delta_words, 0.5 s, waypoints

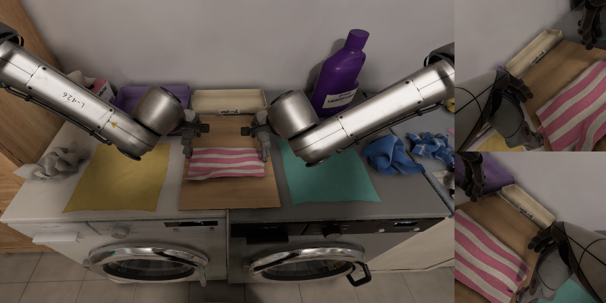R 94 475 437, 0 100 0, -10 0 99, 80, tips 11 3 134, 25 98 135, 7 101 135, -11 102 132. L -103 476 444, 0 100 -1, -12 -1 -99, 70, tips 12 -9 134, 25 -95 136, 6 -96 135, -11 -97 131. Base. Head 0 49. Camera 552, 0 76 66, 100 0 0

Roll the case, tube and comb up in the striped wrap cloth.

R left 1 down 8 away 7 tipaway 0 close 9t501504500i500497500m500495500r500494500 L down 7 away 2 tipaway 1 open 2t500503500m500502500r500501500 B500500500
